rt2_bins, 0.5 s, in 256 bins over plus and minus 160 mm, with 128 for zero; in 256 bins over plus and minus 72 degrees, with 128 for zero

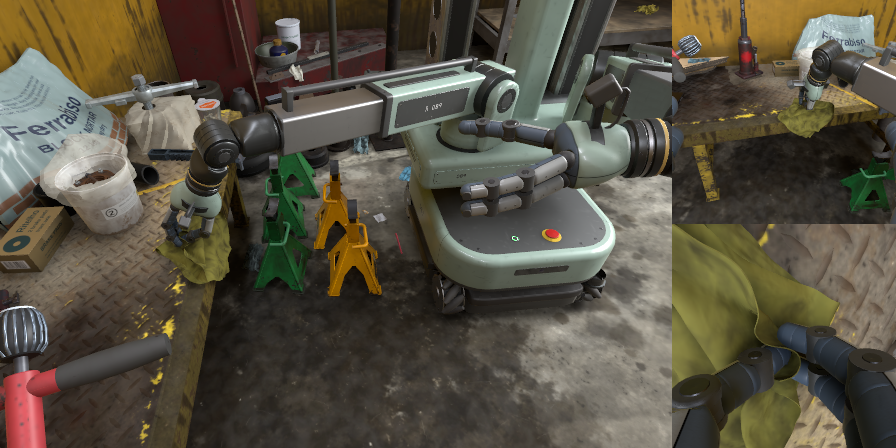R 319 -832 470, -4 -49 -87, -7 -86 50, 0, tips 0 -4 146, 12 4 147, -12 6 148. L 540 -370 759, -27 -95 -18, -96 28 0, 126, tips 0 75 145, 12 -74 147, -12 -74 147. Camera 916 -546 1024, -73 3 -68, 8 100 -4

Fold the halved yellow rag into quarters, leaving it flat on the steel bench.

0 128 114 128 128 128 128 255 128 128 128 128 128 128 128 128 128 128 128 128 128 128 128 0 128 128 128 128 128 128 128 128 128
